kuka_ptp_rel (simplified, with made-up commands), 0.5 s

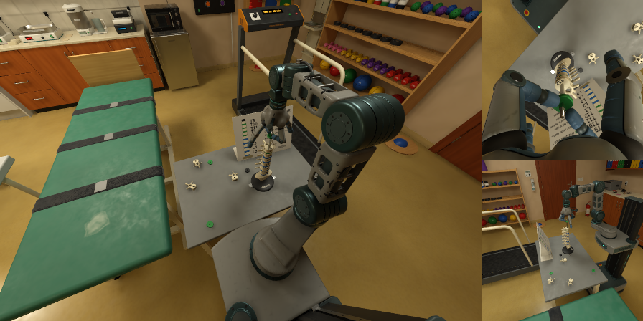R joints 70 -67 0 104 0 75 -7, 440 -177 369, 0 0 -100, 100 5 0, 19, tips 0 -19 127, 102 0 153, 0 19 127, -105 0 152. Torso joints 593. Base. Head -22 52. Camera 10 135 859, 58 -23 -78, -37 -93 0

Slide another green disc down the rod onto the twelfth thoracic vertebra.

PTP_REL {A1 0.43, A2 -0.52, A3 0.95, A4 3.07, A5 -0.02, A6 -4.03, A7 0.11}
GRIP(4.3)
